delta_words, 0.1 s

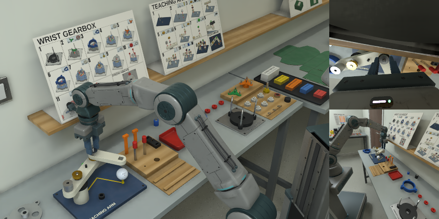R -261 832 1052, 0 100 0, 50 0 87, 29. Base. Camera 989, 0 54 84, 100 0 0

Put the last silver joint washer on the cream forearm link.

R down 7 away 1 tipaway 0 close 10 B500500500
